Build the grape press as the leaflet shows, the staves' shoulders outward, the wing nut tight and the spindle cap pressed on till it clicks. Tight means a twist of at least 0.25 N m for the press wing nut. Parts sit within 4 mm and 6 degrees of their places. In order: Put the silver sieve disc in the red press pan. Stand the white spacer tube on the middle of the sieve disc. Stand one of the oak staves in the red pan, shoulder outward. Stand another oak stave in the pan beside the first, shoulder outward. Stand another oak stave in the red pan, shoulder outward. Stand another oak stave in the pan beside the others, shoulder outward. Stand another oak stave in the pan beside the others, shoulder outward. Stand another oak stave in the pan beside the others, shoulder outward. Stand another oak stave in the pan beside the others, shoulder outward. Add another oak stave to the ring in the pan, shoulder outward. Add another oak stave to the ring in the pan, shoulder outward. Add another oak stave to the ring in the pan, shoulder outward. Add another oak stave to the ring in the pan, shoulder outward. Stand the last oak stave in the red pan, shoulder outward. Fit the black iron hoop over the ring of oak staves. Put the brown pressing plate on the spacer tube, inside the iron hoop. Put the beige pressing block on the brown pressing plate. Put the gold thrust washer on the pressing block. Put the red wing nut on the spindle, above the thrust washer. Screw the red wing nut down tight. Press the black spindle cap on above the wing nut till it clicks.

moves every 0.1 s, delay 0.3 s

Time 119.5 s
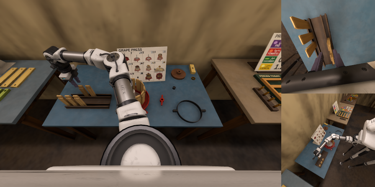C555 R388632364500600500500500600032e473568335 E500554

R498526509
R499521506
R499511502
hold
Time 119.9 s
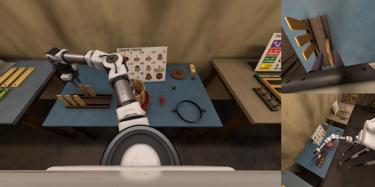C555 R387638366500600500500500600032e471572335 E500554

hold
R500500500500500501468
hold
hold
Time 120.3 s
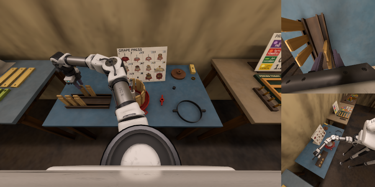C555 R387642367500600500500500600032e470574335 E500554

hold
hold
hold
hold
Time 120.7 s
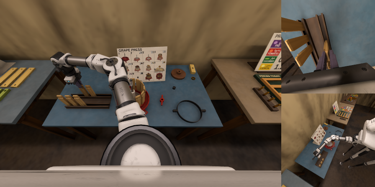C555 R387642367500600500500500600008e471574335 E500554

hold
R500486501
R500472504501501500500
R500467514501509500500
R503475524501519499500
R512486528500527500500
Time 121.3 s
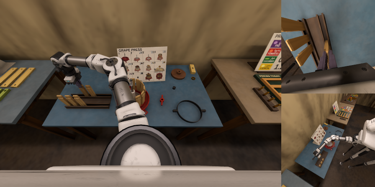C555 R387639367500600499500501600007e471571335 E500554

R524493527500532500500
R538495519501538500500
R548495507500543500500
R553494499500546500500
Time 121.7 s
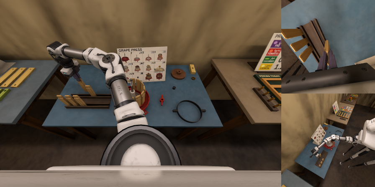C555 R390631376500600500527500596007e472568335 E500554

R553494495499546500500
R550494494499546500500
R549495493499546499500
R550495494499546499500
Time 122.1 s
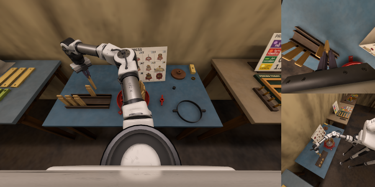C555 R409628379499600501577500564007e492564338 E500554

R550495495499546500500
R551495495500546500500e548490490
R552495495500546500500
R553494494499546500500
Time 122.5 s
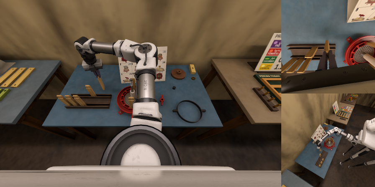C555 R426627377500600500599500514007e507560338 E500554

R554492493499546500500
R558493491499545500500
R560495491500541500500
R551501492500526500500
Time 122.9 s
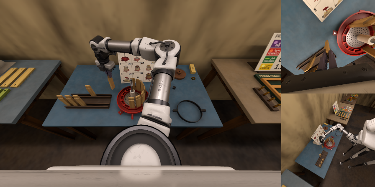C555 R450624375500600500584501445007e531553331 E500554

R537505495
R519506497499502499500
hold
R500500500
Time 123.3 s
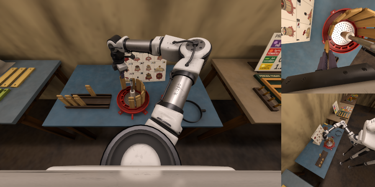C555 R471623371499600501550501413007e546549321 E500554

hold
hold
R500502502500499500500
R501505503
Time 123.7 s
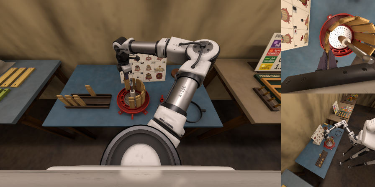C555 R474624371500600500549500413007e548549321 E500554

hold
hold
hold
hold
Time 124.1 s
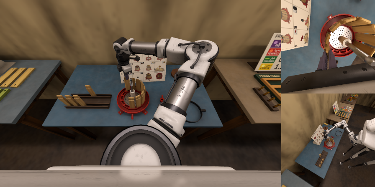C555 R475625372500600500550500413007e547550321 E500554

hold
R500504500
R499509501500501499500
R499512501
R500512501
R500511500
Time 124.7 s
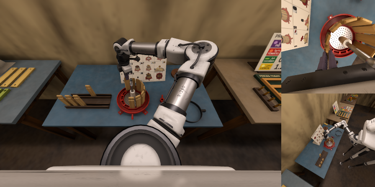C555 R474627372501600500550500413007e547551322 E500554

R500510500
R500507501
hold
hold
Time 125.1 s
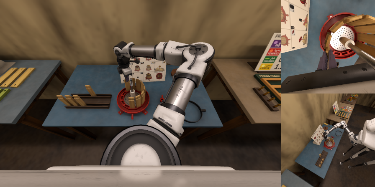C555 R474632372501600500549499413007e546553323 E500554

hold
R500500500500500500525
R501499500
hold
R500497500
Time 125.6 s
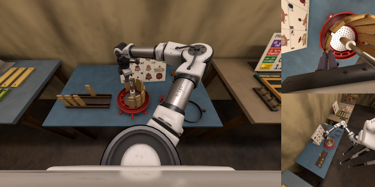C555 R474632372501600500549499413007e546553323 E500554

R498487501500499500500
R495477500500497500500
R486478496500487500500
R474486490500476500500
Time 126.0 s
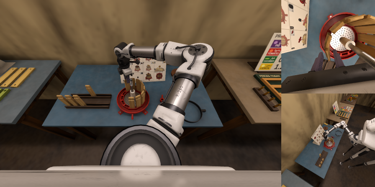C555 R474630372501600500550499413032e546552322 E500554

R460494487500466500500
R453499486500460500500
R451502485500457500500
R453504484500457500500
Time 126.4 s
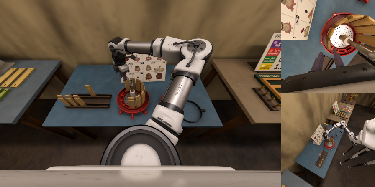C555 R465624369501600500572499431032e542550325 E500554

R456504484500457501500
R458502485500457501500
R459502485500456500500
R458502484500456500500
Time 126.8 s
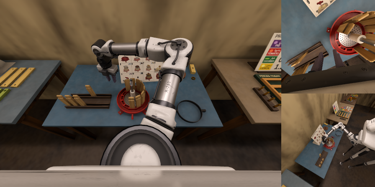C555 R446625363501600500599499484032e529553331 E500554

R457502485500457500500
R457502486500457500500
R456504486499456500500
R455505486499456501500
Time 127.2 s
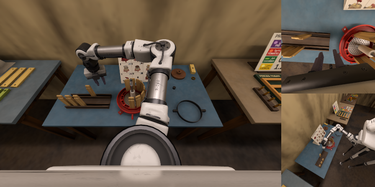C555 R429625357501600501590499543032e516557336 E500554

R452504486500457501500
R450503486500457501500
R448505483500457500500
R450508482500461500500
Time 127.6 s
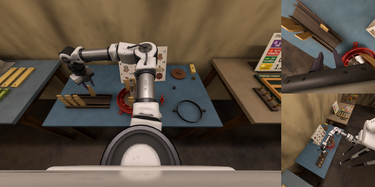C555 R411627351500600500550500587032e500561338 E500554

R458512484500475500500
R469513490501490501500
R483509496
R494504499500500501500
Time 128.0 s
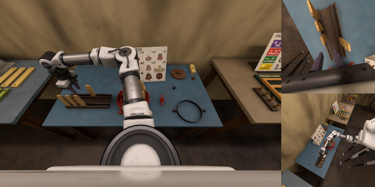C555 R392630345501600499501501600032e481565337 E500554

hold
hold
hold
R500511500
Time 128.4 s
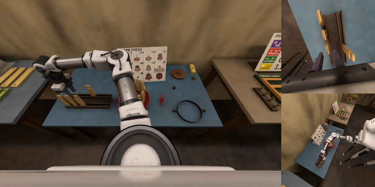C555 R387633343500600500499500600032e477566336 E500554

R500522500501501499500
R500526499
R500520499
R501510499
hold
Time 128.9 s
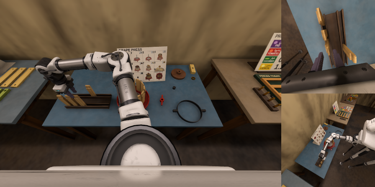C555 R387638343501600500500500600032e476569336 E500554

R500500500
R500500500500500500468
hold
R500500500
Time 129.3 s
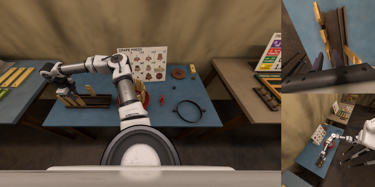C555 R388642343501600501500499600032e477571336 E500554

hold
hold
hold
hold
hold
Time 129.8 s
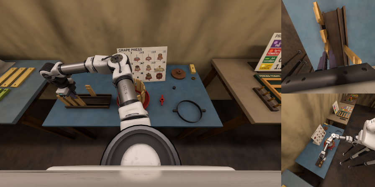C555 R388642343501600501500499600007e476571336 E500554

R500486500
R502472500500501501500
R514467500500503501500
R531475499500505500500e531487505
R551483498500509500500e551491507
R566489495499512500500e565489504
